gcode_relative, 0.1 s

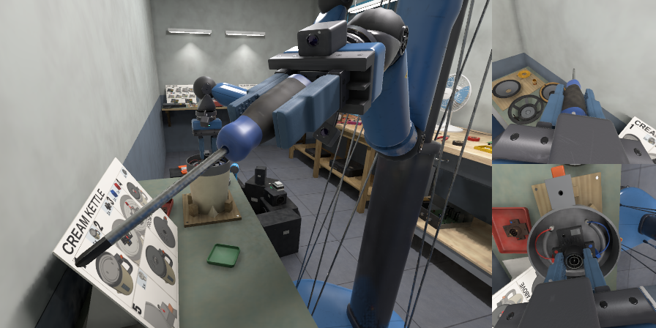R 517 -139 222, 0 1 -100, -99 -16 0, 31. L 444 542 470, 71 64 -31, 67 -74 0, 33. Base. Camera 480 739 507, -10 -93 -35, -99 11 1

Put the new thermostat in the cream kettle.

T1 G91 G1 X0.1 Y0.0 Z-0.6 A0.0 B0.0 C0.0 S0.0
T2 G91 G1 X0.0 Y0.0 Z0.0 A0.0 B0.0 C0.0 S0.3
